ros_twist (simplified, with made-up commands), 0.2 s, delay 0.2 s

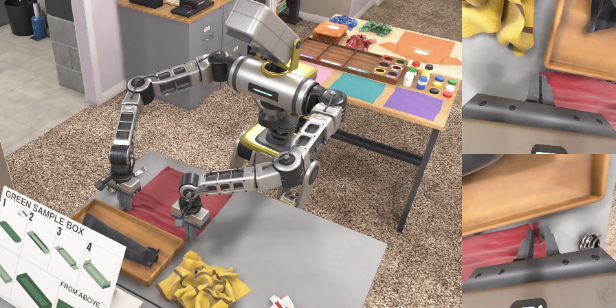R 530 -254 838, 0 0 -100, 8 -100 0, 21. L 508 14 840, 0 0 -100, 7 -100 0, 2. Base. Camera 1328 688 1952, -67 -44 -59, -58 81 5

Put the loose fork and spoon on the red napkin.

right_twist: {linear: {x: -0.018, y: -0.048, z: 0.109}, angular: {x: 0.00, y: 0.00, z: 0.00}}
right_gripper: {position: 0.025}
left_twist: {linear: {x: -0.001, y: 0.003, z: 0.000}, angular: {x: -0.26, y: -0.05, z: 0.00}}
left_gripper: {position: 0.005}
cmd_vel: {linear: {x: 0.000, y: 0.000}, angular: {z: 0.00}}
